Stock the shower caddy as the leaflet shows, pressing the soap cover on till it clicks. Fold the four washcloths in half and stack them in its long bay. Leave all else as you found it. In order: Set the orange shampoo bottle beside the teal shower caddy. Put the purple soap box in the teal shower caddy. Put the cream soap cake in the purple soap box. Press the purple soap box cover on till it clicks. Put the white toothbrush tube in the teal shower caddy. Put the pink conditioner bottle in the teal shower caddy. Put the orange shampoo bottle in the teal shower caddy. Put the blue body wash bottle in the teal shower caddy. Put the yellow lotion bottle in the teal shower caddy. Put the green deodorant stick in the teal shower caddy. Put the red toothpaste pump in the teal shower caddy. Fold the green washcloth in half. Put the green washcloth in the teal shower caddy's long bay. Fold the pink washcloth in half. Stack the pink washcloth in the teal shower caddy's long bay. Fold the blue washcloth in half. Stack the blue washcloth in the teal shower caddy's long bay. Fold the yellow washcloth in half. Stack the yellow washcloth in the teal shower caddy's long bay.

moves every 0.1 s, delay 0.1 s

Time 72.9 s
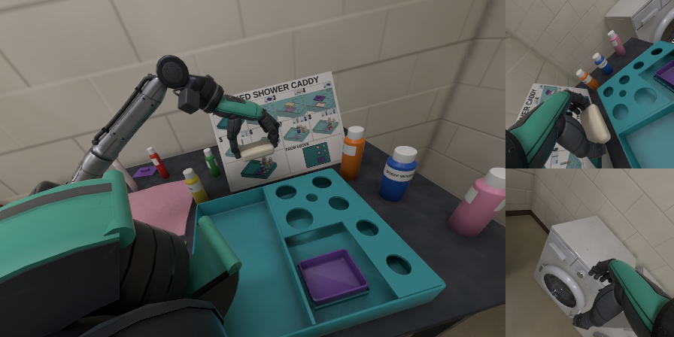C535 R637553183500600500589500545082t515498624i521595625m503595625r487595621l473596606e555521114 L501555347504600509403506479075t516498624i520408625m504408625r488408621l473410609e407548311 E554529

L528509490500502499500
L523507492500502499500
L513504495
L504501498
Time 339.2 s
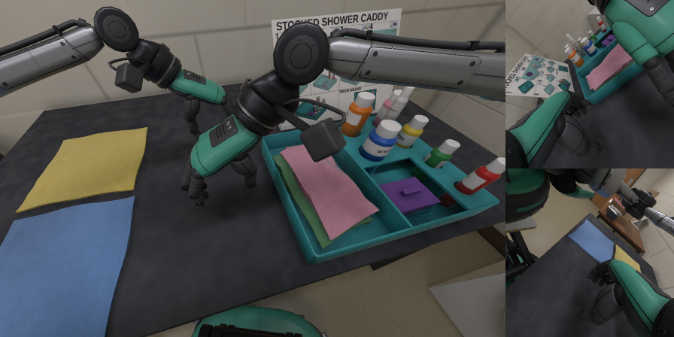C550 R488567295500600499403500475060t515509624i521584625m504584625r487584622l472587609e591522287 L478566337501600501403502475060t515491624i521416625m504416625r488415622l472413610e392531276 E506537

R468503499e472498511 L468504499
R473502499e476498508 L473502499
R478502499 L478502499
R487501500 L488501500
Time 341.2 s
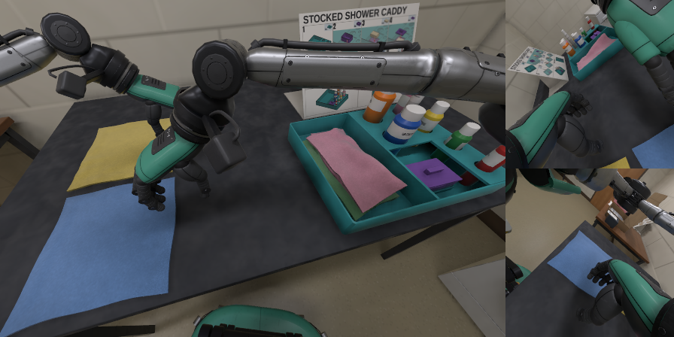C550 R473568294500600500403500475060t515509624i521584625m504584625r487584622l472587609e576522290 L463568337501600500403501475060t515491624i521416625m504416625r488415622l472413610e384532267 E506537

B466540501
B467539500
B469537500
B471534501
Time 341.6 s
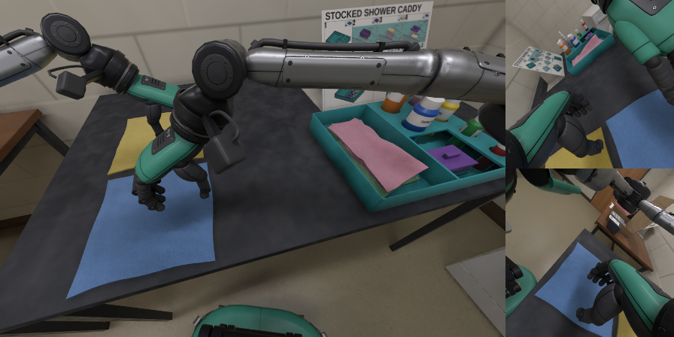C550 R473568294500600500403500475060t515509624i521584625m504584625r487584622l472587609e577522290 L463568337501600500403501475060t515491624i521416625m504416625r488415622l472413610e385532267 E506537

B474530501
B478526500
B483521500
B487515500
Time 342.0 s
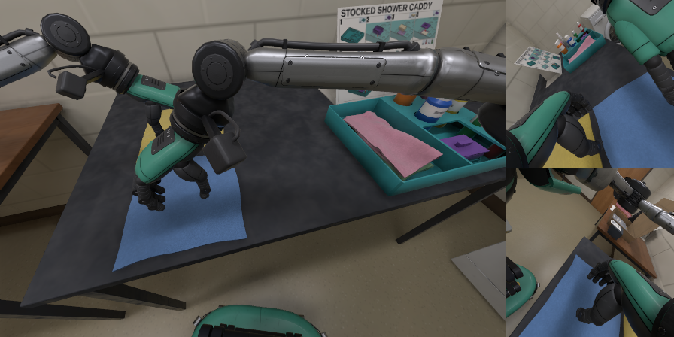C550 R473568295500600500403500475060t515509624i521584625m504584625r487584622l472587609e578522291 L463568337501600500403501475060t515491624i521416625m504416625r488415622l472413610e386532268 E506537

B492509500
hold
hold
hold
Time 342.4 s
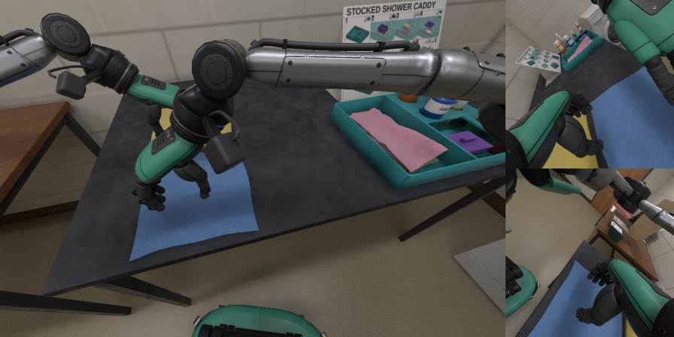C550 R473568295500600500403500475060t515509624i521584625m504584625r487584622l472587609e579522292 L463568337501600500403501475060t515491624i521416625m504416625r488415622l472413610e387532269 E506537

hold
hold
hold
hold
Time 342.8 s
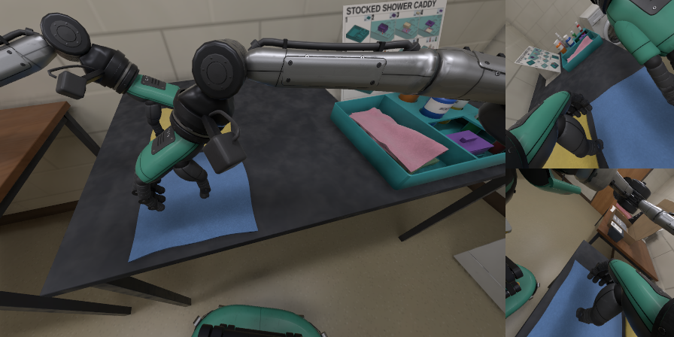C550 R473568294500600500403500475060t515509624i521584625m504584625r487584622l472587609e579522291 L463568337501600500403501475060t515491624i521416625m504416625r488415622l472413610e387532269 E506537

R500509501 L502509501
R499519501 L502519501
R498526501 L502526501
R498527502 L502527502
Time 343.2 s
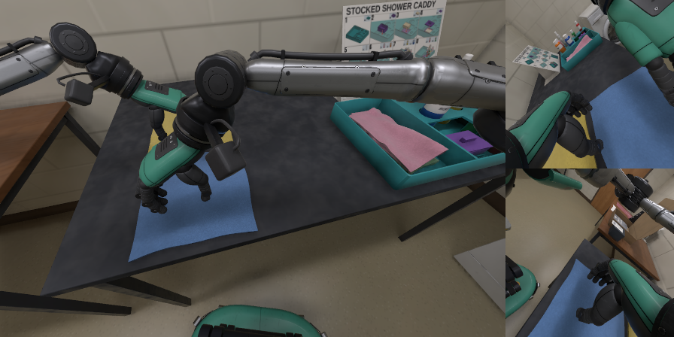C550 R473573295500600500403500475060t515509624i521584625m504584625r487584622l472587609e578525292 L463573337501600500403501475060t515491624i521416625m504416625r488415622l472413610e387533269 E506537

R499526501e499510501 L502526501
R499524501500500501500e501509500 L501524500
R499522500 L500522500
R500519500 L500519500
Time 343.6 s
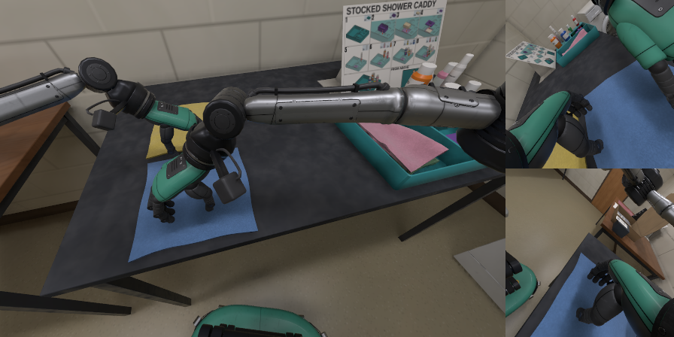C550 R472585296499600499403499475060t515509624i521584625m504584625r487584622l472587609e578530292 L464585338501600500403501475060t515491624i521416625m504416625r488415622l472413610e387536269 E506537

R500516500 L500516500
R500513500 L500513499
R500510499 L501510499
R501507500 L501507499
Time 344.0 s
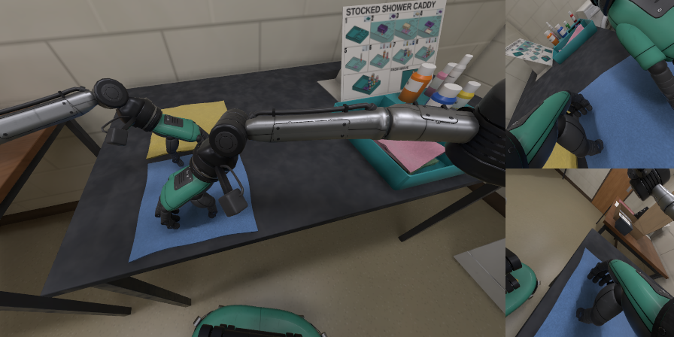C550 R472591295499600499403499475060t515509624i521584625m504584625r487584622l472587609e577533292 L464591338501600500403501475060t515491624i521416625m504416625r488415622l472413610e388538269 E506537

R501504500 L500504500
L500501500
hold
hold
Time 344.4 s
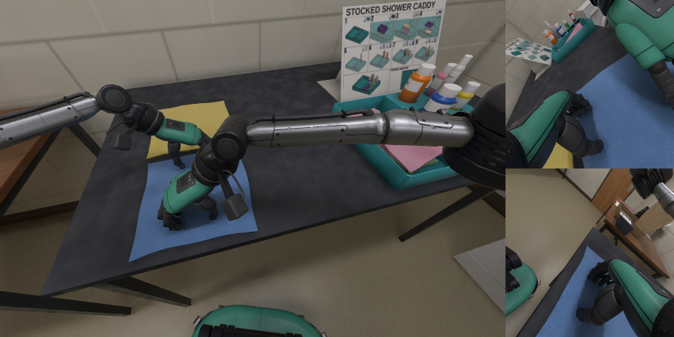C550 R472593296499600500403499475060t515510624i521585625m504584625r487584622l472587609e578534292 L464593338501600500403501475060t515491624i521416625m504416625r488415622l472413610e388538269 E506537

Rt500506500i500494500m500495500r500494500l500495500 Lt500493500i500506500m500506500r500506500l500504500
Rt500511500i500489500m500489500r500489500l500489500 Lt500488500i500511500m500511500r500511500l500510500
R500501500t501507500i500497500m500499500r500495500l500495500 L500501500t500493500i500503500m500502500r500506500l500506500
Rt502520497i500492499m500496499r500497500l500497500 Lt501481497i500508499m501504499r500504500l500505499
Rt503531492i500486497m500493498r500498500l500498500 Lt502470493i500514498m501507498r500503500l500504500
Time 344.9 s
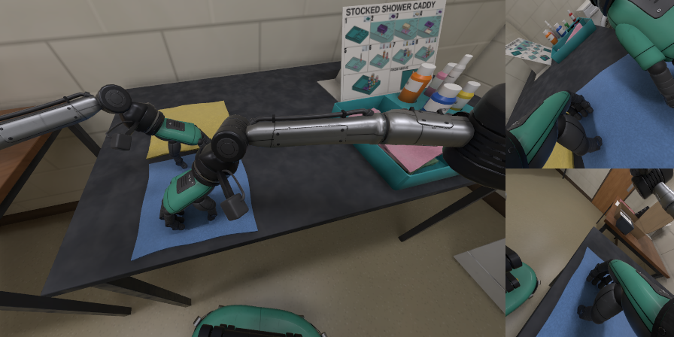C550 R472593296499600500403499475048t515515625i521578625m504579625r487576622l472579610e578534292 L464593338501600500403501475047t515484624i521422625m504422625r488424622l472421610e388538269 E506537

Rt503532491i500484497m500491498 Lt503468491i499516497m500509498
Rt502523493i500486498m500490499r500494500l500494500 Lt502478493i499514497m500510498r500506500l500505500
Rt500506499i500493499m500493500r500493500l500492500 Lt500494499m500508500r500508500l500507500
Rt499495503i500497500r500492500l500492500 Lt499504503i500503500m500504500r500508500l500508500
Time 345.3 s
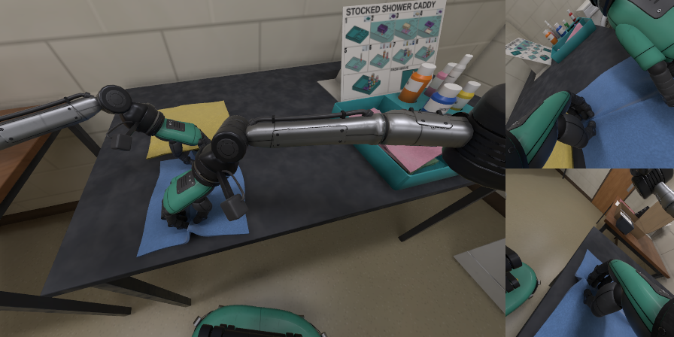C550 R472593296499600500403499475006t517546617i521565623m504569623r487572622l472574610e578534292 L464593338501600500403501475008t517456618i520435623m504431623r488428622l473426609e388538269 E506537

Rt499494503i500497500r500493500l500493500 Lt499505504m500503501r500506500l500507500
Rt499495503r500495500l500495500 Lt499505503r500505500l500505500
Rm500498501 Li500503500m500503500
Rt500498501r500498500l500498500 Lr500503500l500503500
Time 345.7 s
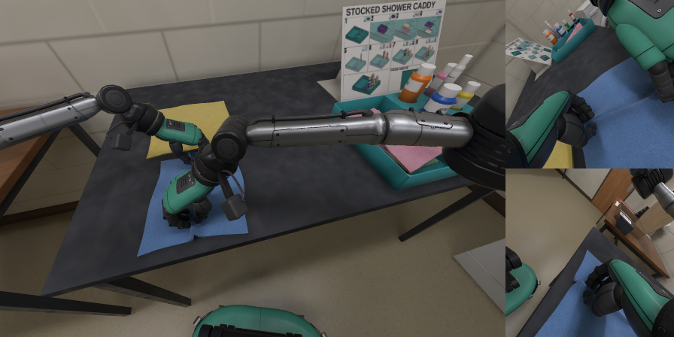C550 R472593296499600500403499475010t516540621i521563624m504566624r487564622l472566610e578534292 L464593338501600500403501475010t516460621i520437624m504434624r488436622l472435609e388538269 E506537

Ri500498500r500498500l500498500 Lr500503499
Rt500499501r500497500 Lt500501500i500502500l500502500
Rt500497502i500499501 Lt500503501i501500501m500501501
Rt499496502i500500501l500499500 Lt500505502m500500501r500501500
Rt499496501r500498499l500498500 Lt500505502i500499501l500501500
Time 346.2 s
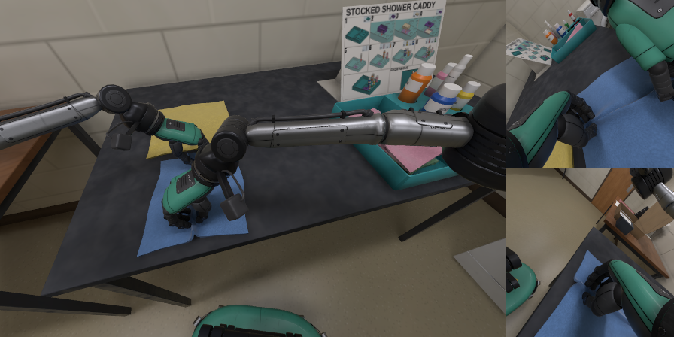C550 R472593296499600500403499475012t516538622i521563625m504565625r487561622l472564610e578534292 L464593338501600500403501475011t516463622i521437624m504436625r488439621l472437609e388538269 E506537

Rm500499500 Lr500502500l500502500
Rt500497501l500498500 Lm500501500
Lt499502500
Ri500501500
Rt500498500
R500499500r500499500 L500499500t500502501
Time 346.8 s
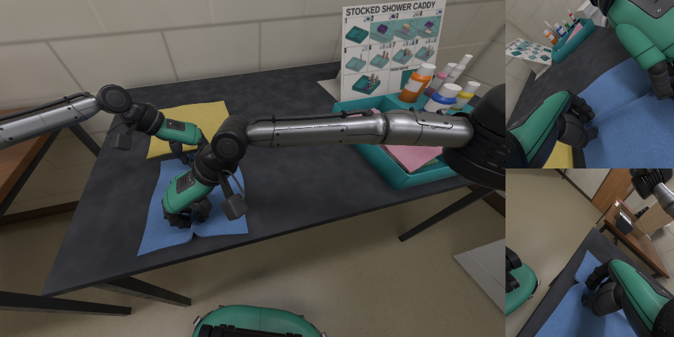C550 R472593296499600500403499475015t515534624i521563625m504565625r487560621l472561610e578534292 L464593338501600500403501475015t515467623i521436625m504437625r488441621l472439609e388538269 E506537

R500497500 L500497500
R500496500 L500496500
hold
Rt500496501i500501501m500501501r500502500l500502500
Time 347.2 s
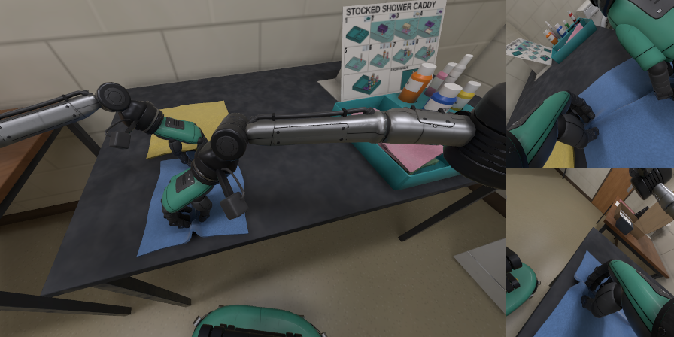C550 R472592296499600500403499475017t515532624i521564625m504564625r487559621l472561610e578534292 L464592338501600500403501475017t515468624i521436625m504437625r488441621l472439609e388538269 E506537

Rt500491501i500507501m500506501r500512500l500511500 Lr500501500l500501500
Rt500490500i500508500m500508500r500512500l500512500
Rt500492500r500510500l500511500
Rt500496500r500505500
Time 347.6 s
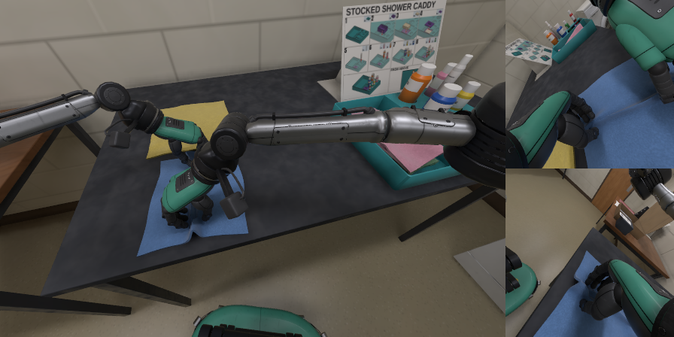C550 R472592296499600500403499475033t515523624i521571625m504571625r487571621l472572610e578534292 L464592338501600500403501475017t515468624i521436625m504437625r488442621l472440609e388538269 E506537

Rm500501500 L501500500
R499500499t500497500i500503500m500503500r500504500l500503500 L504500501t500503500i500498500m500497500r500495501l500496500
R498500499 L506500501t500509500i500493500m500492500r500488501l500491500
Lt500512500i500489500m500489500r500489500l499486500
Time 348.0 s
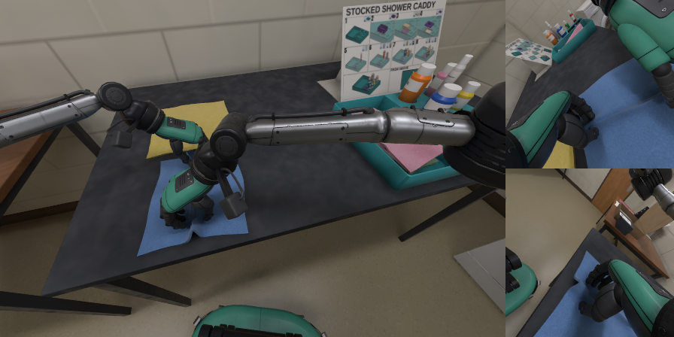C550 R472592295499600500403499475039t515520624i521574625m504574625r487575621l472576610e577534292 L466592338501600500403501475022t515471624i521434625m504434625r488438622l472437609e388538270 E506537

L502499500t500510500m500491500r500487500l500490500
Ll500490500
R500500500 L500500500r500494500
R500502500 L500502500
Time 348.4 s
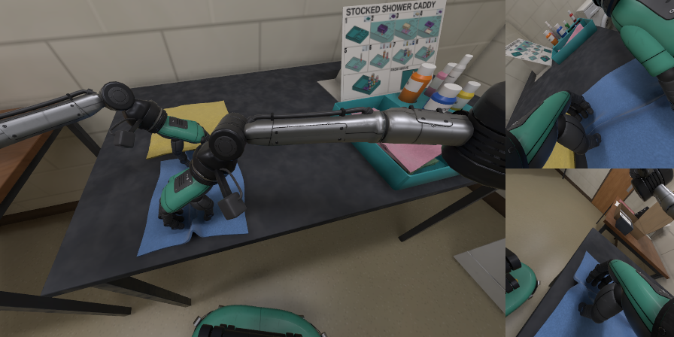C550 R472592295499600500403499475041t515519624i521575625m504575625r487576621l472577610e577534292 L466592338501600500403501475041t515481624i521425625m504426625r487425622l472423610e388538271 E506537

R500504500 L500504500
L500503500
hold
hold
Rt500505500i500496500m500495500r500495500l500497499 L500501500t500494500i500504500m500504500r500505500l500504500
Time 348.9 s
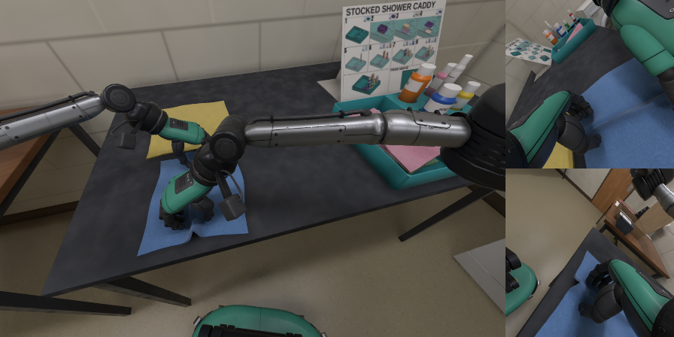C550 R472593296499600500403499475041t515519624i521575625m504575625r487576621l472577610e577534292 L466593338501600500403501475041t515481624i521425625m504426625r487424622l472422610e388538271 E506537

hold
Rt500505500i500495500l500496500 Li500504500r500505500
Rt500505500i500495500m500495500r500495500l500494500 Lt500495500i500505500m500504500r500505500l500504500
Ri500495500m500495500r500495500 Lt500495500m500504500r500505500l500505500
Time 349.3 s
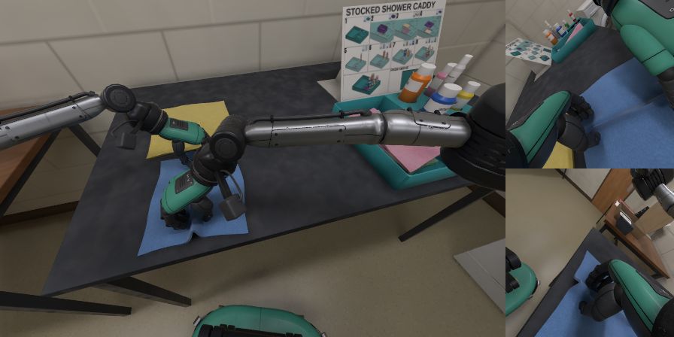C550 R472593296499600500403499475033t515522624i521570625m504570625r487570621l472572609e577534292 L466593338501600500403501475033t515477625i521429625m504429625r488430622l472427610e388538271 E506537

Rt500505500i500495500m500495500l500495500 Lt500495500i500505500m500504500r500505500
Rt500505500i500495500m500495500r500495500l500495500 Lt500494500i500505500m500505500r500505500l500505500
Rt500506500i500495500m500495500r500495500l500495500 Lt500494500i500505500m500505500r500505500l500505500
Rt500506500i500494500m500494500l500495500 Lt500493499i500506500m500505500r500505500l500506500
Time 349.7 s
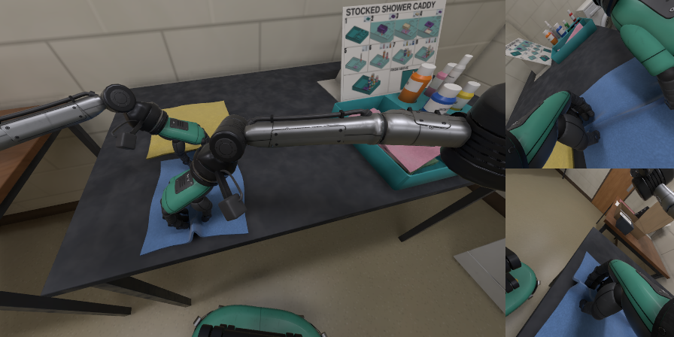C550 R472593296499600500403499475025t515526625i521565626m504565626r487564621l472565609e577534293 L466593338501600500403501475026t515474625i521433626m504434625r488437622l472433610e388538271 E506537

R500501500t500507500i500494500m500494500r500495500l500495500 Lt500493499i500506500m500505500r500506500l500506500
Rt500507500i500494500m500494500r500495500l500495500 Lt500492499i500507499m500505500r500506500l500506500
Rt500508499i500493499m500494499r500495500l500495500 Li500508500m500505500r500506500l500506500
Rt500509499i500493499m500493499r500495500l500495500 Lt500495500m500506500r500506500l500506500
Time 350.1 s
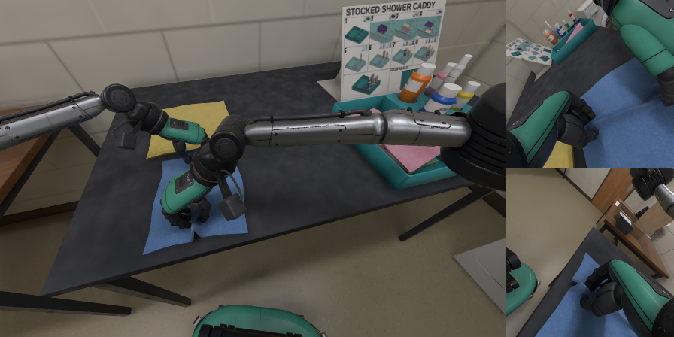C550 R471593296499600500403499475015t515530626i521559626m504560626r487558621l472559609e577534293 L466593338501600500403501475015t515468625i521439626m504438626r487444622l472440610e388538271 E506537

Rt500510499i500493499m500493499r500495500l500495500 Lt500495500i500507500m500506500r500506500l500506500
Rm500494500r500495500l501495500 Lt500494500i500510499m500507499r500506500l501506500
Rt501503499i500494500m500494500r500495500l501495500 Lt500492499i500511498m500508498r500506499l501506499
Ri500494499m500494499r500495500l500495500 Lt500496499i500511497m500503498l500505499
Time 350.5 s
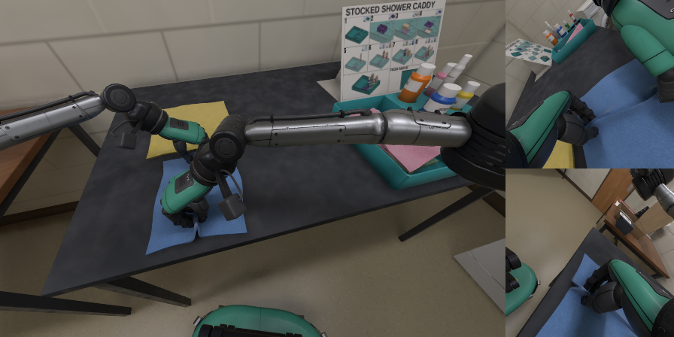C550 R471592296499600500403499475007t514532626i521555626m504554626r487552622l473553609e577534293 L466592338501600500403502475009t515467626i521444627m504443626r487450622l473448610e388538271 E506537

Ri500493499m500493499r501495500l500496500 Lt501488497i500509497m500504498
Rt501513497i500495498m500497498l500497500 Lt502477492i499514495m500505498l500502500
Rt502525492i499490496m501495497 Lt504466485i498520491m501509496
Rt504536486i498484493m501493495 Lt504464483i497521491m501509496
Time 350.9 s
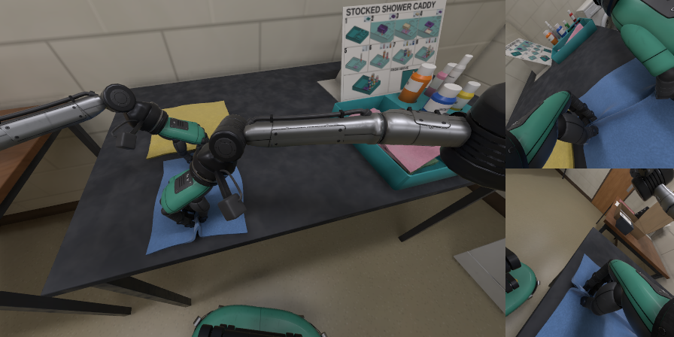C550 R471592296499600500403499475005t515532626i521552626m504552626r488548622l472549609e577534293 L466593338501600500403501475005t515465625i522446627m504445625r487452622l472451609e388538271 E506537

Rt504538484i498482492m501491495
hold
Rm501489494
hold
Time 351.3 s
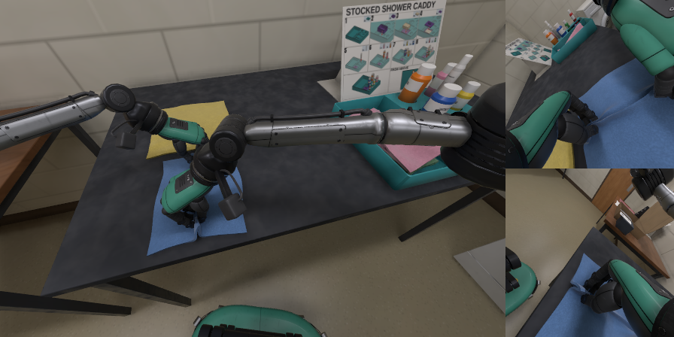C550 R472592296499600500403499475003t515534625i522551626m504553626r488548622l472549609e577534292 L466593338501600500403501475004t516464625i524447626m505445625r487452622l473451609e388538271 E506537

Rt504534485i497483492m500489495 Lt503467485i495519492
R500500500t503531487i497485493m500490495 L500499499t503470488i496517493m500507497
R500498500t503529489i497486494m500491496 L500497498t502472489i496516493
R500495501t503527490 L499494498t502473489i494515494
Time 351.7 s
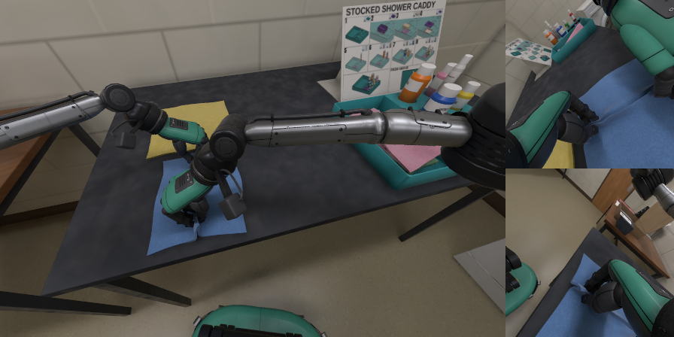C550 R472592296499600500403499475003t514534625i516552626m504553626r488548622l472549609e577534292 L466592338501600500403501475003t515465625i528449626m505445625r487452622l473451609e388538270 E506537

R501492501t504526490i503487495m500492496e501493500 L499492499t502474490i492512495m500507497
R502490501t503525491 L500490499t503475491
R502489500i502487495 L500489500t504476491
R502489500t503524491 L499489500r500501500
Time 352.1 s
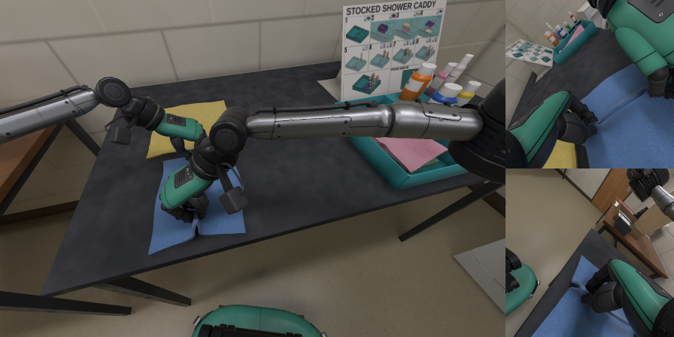C550 R472588296499600500403499475004t515534626i519553626m503553626r488548622l472549609e578531292 L466588337501600500403501475003t513464625i522447626m504445625r487452621l473451609e388537270 E506537

R501490501 L499490500t504477492
R501494500i499488495 Lm500506498
Rm501493497 L500498500
Rt502523492
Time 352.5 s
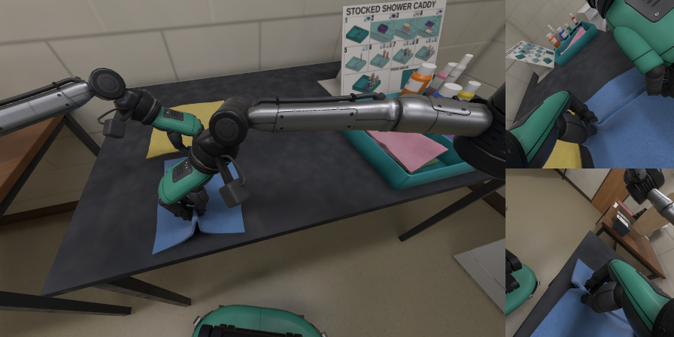C550 R473586296499600500403499475004t515534626i520553626m503553626r488548622l472549609e579530292 L466586337501600500403501475003t512464625i522447626m504445626r487453622l473451609e388537270 E506537

hold
R500499500 L500498500
R501491501 L500491500
R503481501 L501481501e500492501
R505473503 L502473502
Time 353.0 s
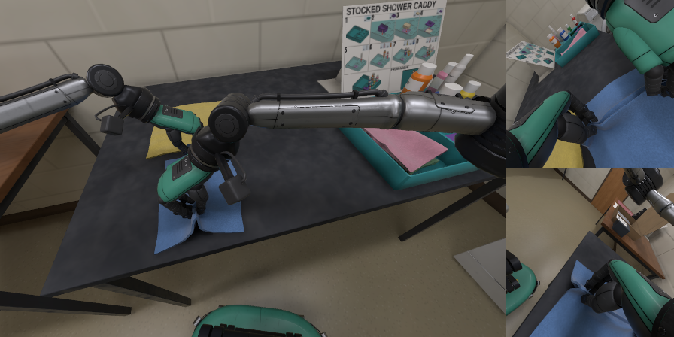C550 R473582296499600500403499475004t515534626i520553626m503553626r488548622l472549609e579529292 L466582338501600500403501475003t512464625i522447626m504445626r487453622l473451609e388535270 E506537

R508470505 L503469503
R510469507e507486497 L505469505
R513469508 L508469507
R516471511 L511471509
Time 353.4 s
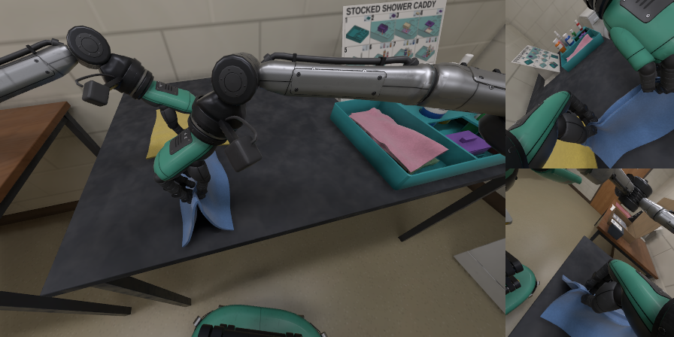C550 R478569299499600500403499475004t515534626i520553626m503553626r488548622l472549609e583524290 L468569340501600500403501475003t512464625i522447626m504445626r487453622l473451609e390532273 E506537

R518474512 L514474511
R519478513 L517477513
R520481513 L519481514e517490519
R520485513 L519484513
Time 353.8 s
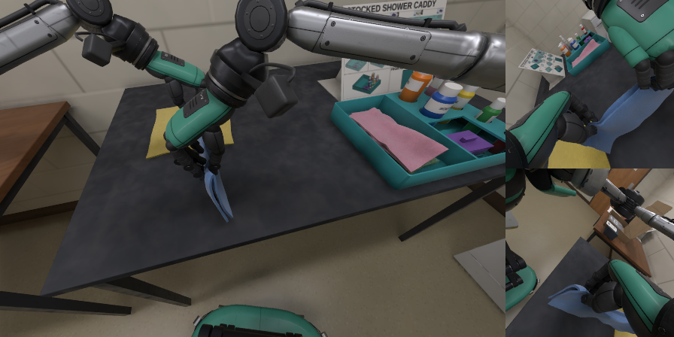C550 R485559305499600500403499475004t515534626i520553626m503553626r488549622l472549609e588522288 L475559345501600500403501475003t512464625i522447626m504445626r487453622l473451609e396529281 E506537

R518487512 L517487512
R514491510r500498499 L515491511
R511493508 L512493509
R507496505 L507496505
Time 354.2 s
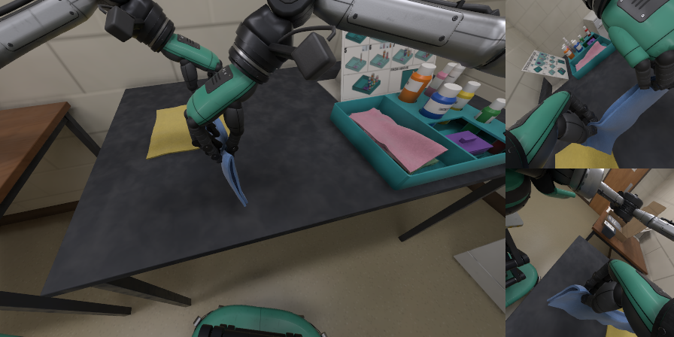C550 R492555310499600500403499475004t515534626i520553626m503553626r487548622l472549609e591522287 L481555350501600500403501475003t512464625i522447626m504445626r487453622l473451609e402527287 E506537

hold
hold
hold
hold
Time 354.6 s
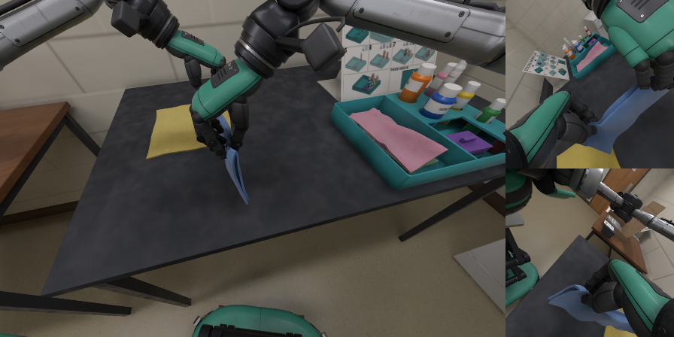C550 R493555310499600500403499475004t515534626i520553626m503553626r487548622l472549609e591522287 L482554350501600500403501475003t512464625i522447626m504445626r487453622l473451609e403527287 E506537

hold
hold
hold
hold
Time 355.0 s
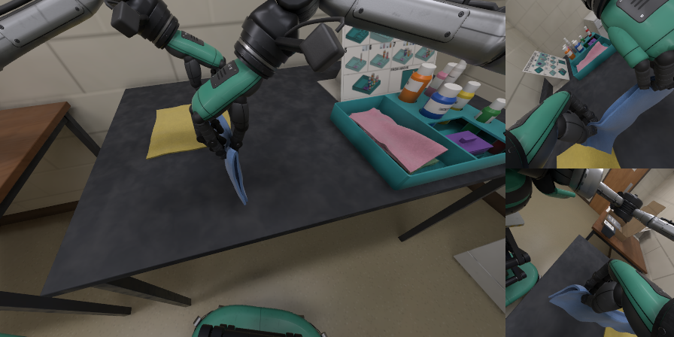C550 R493555310499600500403499475004t515534626i520553626m503553626r487548622l472549609e591522287 L482554350501600500403501475003t512464625i522447626m504445626r487453622l473451609e403527287 E506537

hold
hold
hold
B502494500
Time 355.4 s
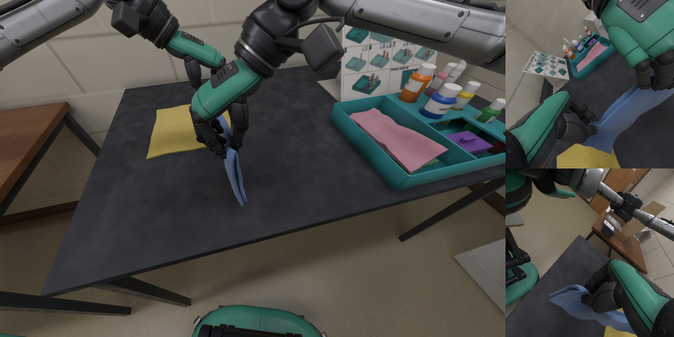C550 R493555310499600500403499475004t515534626i520553626m503553626r487548622l472549609e591522287 L482554350501600500403501475003t512464625i522447626m504445626r487453622l473451609e403527287 E506537

B506483500
B511471500
B515462500
B518453500
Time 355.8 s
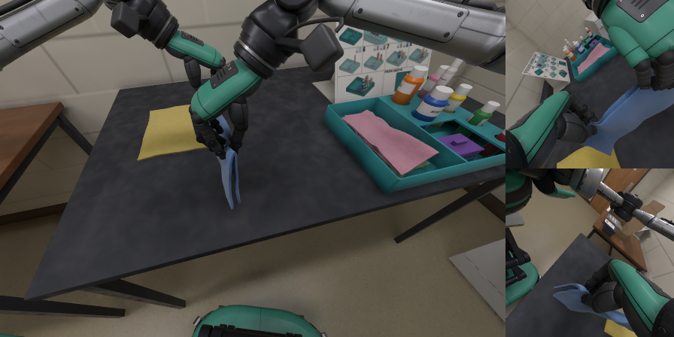C550 R493555310499600500403499475004t515534626i520553626m503553626r487548622l472549609e591522287 L482554350502600500403502475003t512464625i522447626m504445626r487453622l473451609e403527287 E506537

B520446500
B521442500
B523439500
B523438500
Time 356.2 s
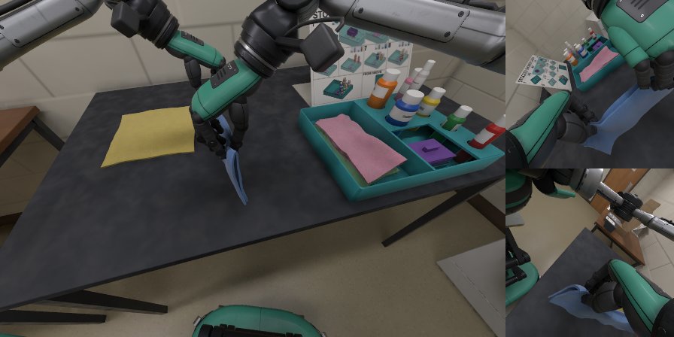C550 R493555310499600500403499475004t515534626i520553626m503553626r487548622l472549609e591522287 L482554350501600500403501475003t512464625i522447626m504445626r487453622l473451609e403527287 E506537

B523439500
B521444499
B519450499
B516458500
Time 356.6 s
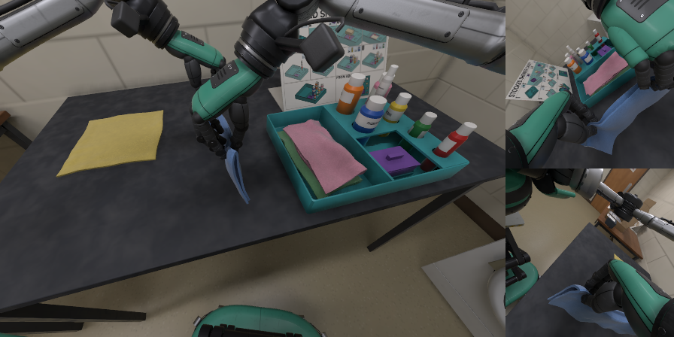C550 R492555310499600499403498475004t515534626i520553626m503553626r487548622l472549609e590522287 L482555350501600500403501475003t512464625i522447626m504445626r487453622l473451609e402527287 E506537

B512467500
B508478500
B504489500
hold
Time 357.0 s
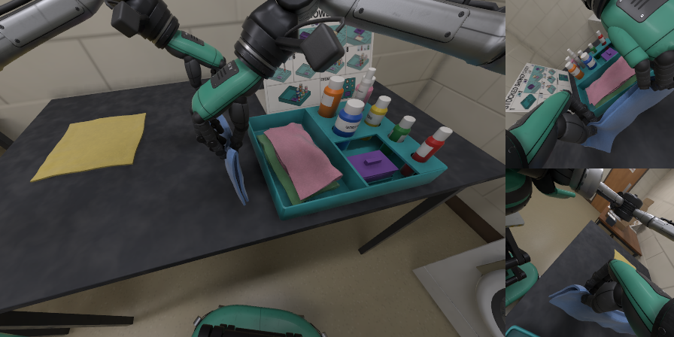C550 R492555310498600500403498475004t515534626i520553626m503553626r487548622l472549609e590522287 L482554350501600500403501475003t512464625i522447626m504445626r487453622l473451609e402527287 E506537

hold
hold
hold
hold
